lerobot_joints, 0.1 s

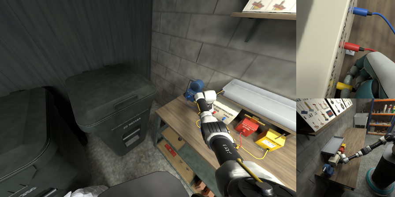R joints 44 34 39 7 -73 157, 516 -655 43, 66 -27 -70, -75 -23 -61, 0, tips 16 35 106, 18 56 108, 7 45 62, -10 43 56, -22 42 51. Torso joints 330. Base. Camera 96 -26 676, 70 -20 -68, -27 -96 1
{"j1.pos": 43.6, "j2.pos": 33.9, "j3.pos": 39.1, "j4.pos": 7.3, "j5.pos": -73.2, "j6.pos": 156.9, "grip.pos": 0, "thumb_x.pos": 16.2, "thumb_y.pos": 35.1, "thumb_z.pos": 105.9, "index_x.pos": 18.5, "index_y.pos": 55.9, "index_z.pos": 108.5, "middle_x.pos": 6.6, "middle_y.pos": 44.7, "middle_z.pos": 62.4, "ring_x.pos": -9.9, "ring_y.pos": 43.0, "ring_z.pos": 56.1, "little_x.pos": -21.8, "little_y.pos": 42.0, "little_z.pos": 51.0, "t1.pos": 330.0, "forward.pos": 0.0, "left.pos": 0.0, "turn_left.pos": 0.0}

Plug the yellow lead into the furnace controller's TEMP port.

{"j1.pos": 47.5, "j2.pos": 33.9, "j3.pos": 32.7, "j4.pos": 5.9, "j5.pos": -70.0, "j6.pos": 155.3, "grip.pos": 0, "thumb_x.pos": 19.0, "thumb_y.pos": 49.8, "thumb_z.pos": 98.2, "index_x.pos": 21.5, "index_y.pos": 41.7, "index_z.pos": 99.4, "middle_x.pos": 6.6, "middle_y.pos": 44.7, "middle_z.pos": 62.3, "ring_x.pos": -10.1, "ring_y.pos": 43.2, "ring_z.pos": 56.0, "little_x.pos": -21.1, "little_y.pos": 41.2, "little_z.pos": 51.6, "t1.pos": 330.0, "forward.pos": 0.0, "left.pos": 0.0, "turn_left.pos": 0.0}
